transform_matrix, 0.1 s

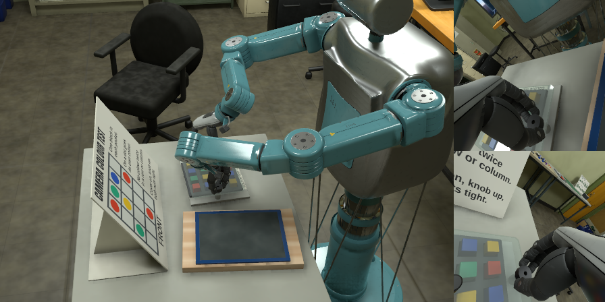R 496 -156 54, 0 0 -100, 69 -73 0, 17, tips 15 29 124, 24 61 126, 6 63 126. L 510 30 53, -1 0 -100, 75 67 -1, 18, tips 15 -28 124, 24 -61 126, 6 -62 125. Base. Camera 837 1112 1024, -25 -76 -60, -95 30 2
right matrix: 0.727 0.687 0.005 0.496 0.687 -0.727 0.005 -0.156 0.007 0.000 -1.000 0.054; gripper: 0.017; thumb: 0.015 0.029 0.124; index: 0.024 0.061 0.126; middle: 0.006 0.063 0.126
left matrix: -0.665 0.747 -0.007 0.510 0.747 0.665 -0.002 0.030 0.003 -0.007 -1.000 0.053; gripper: 0.018; thumb: 0.015 -0.028 0.124; index: 0.024 -0.061 0.126; middle: 0.006 -0.062 0.125
base: 0.000 0.000 0.000

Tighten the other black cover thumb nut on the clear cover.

right matrix: 0.725 0.689 0.000 0.495 0.689 -0.725 0.002 -0.157 0.001 -0.002 -1.000 0.054; gripper: 0.021; thumb: 0.014 0.027 0.125; index: 0.025 0.062 0.126; middle: 0.007 0.065 0.126
left matrix: -0.665 0.747 -0.006 0.510 0.747 0.665 -0.001 0.031 0.004 -0.005 -1.000 0.053; gripper: 0.022; index: 0.023 -0.064 0.126; middle: 0.006 -0.064 0.125
